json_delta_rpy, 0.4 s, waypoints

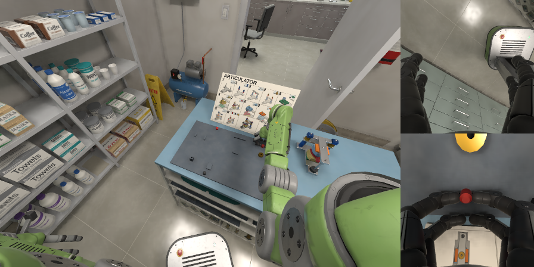R 530 -451 10, 8 -4 -100, 48 88 0, 14, tips 19 -16 131, 18 14 131, -18 10 131, -18 -10 131. L 202 462 86, 0 0 -100, 0 -100 0, 126, tips 18 74 147, 18 -74 147, -18 -74 147, -18 74 147. Base. Head -10 50. Camera 108 -14 696, 63 -11 -77, -17 -98 0

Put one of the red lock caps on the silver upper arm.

{"right": {"position": {"x": 0.1, "y": -0.1, "z": -0.3}, "grip": 0.00, "thumb": {"thumb_x": 0.0, "thumb_y": 5.2, "thumb_z": -2.8}, "index": {"index_x": 0.0, "index_y": -6.4, "index_z": -3.6}, "middle": {"middle_x": 0.0, "middle_y": -6.8, "middle_z": -3.4}, "ring": {"ring_x": 0.0, "ring_y": 6.8, "ring_z": -3.4}}, "left": {"position": {"x": 0.1, "y": -0.2, "z": 0.1}}, "base": {"forward": -0.1, "left": -0.2, "turn_left": 0.0}}
